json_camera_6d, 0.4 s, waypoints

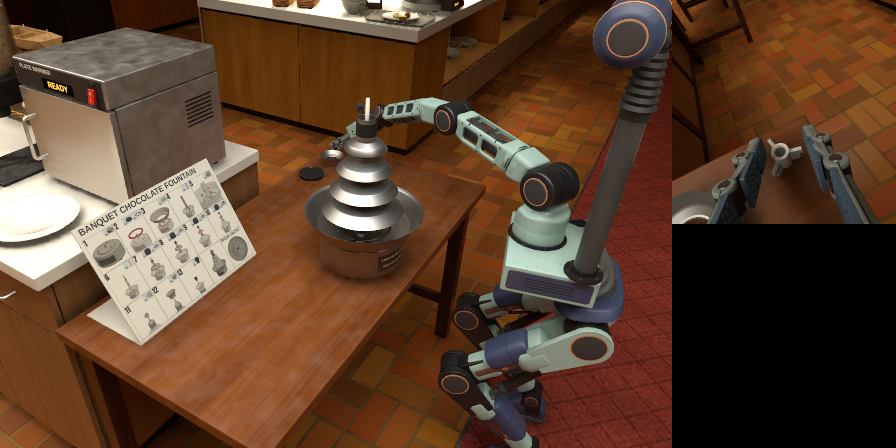R 14 -313 2114, -54 21 81, 73 -37 58, 43. Base. Camera 923, 1 -84 -54
{"arm": {"position": [0.014, -0.313, 2.114], "rotation": [-0.422, -0.906, -0.042, 0.727, -0.366, 0.581], "gripper": 0.043}, "base": [0.000, 0.000, 0.000]}

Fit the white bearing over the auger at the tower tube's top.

{"arm": {"position": [0.014, -0.311, 2.115], "rotation": [-0.422, -0.906, -0.041, 0.727, -0.365, 0.582], "gripper": 0.043}, "base": [0.000, 0.000, 0.000]}
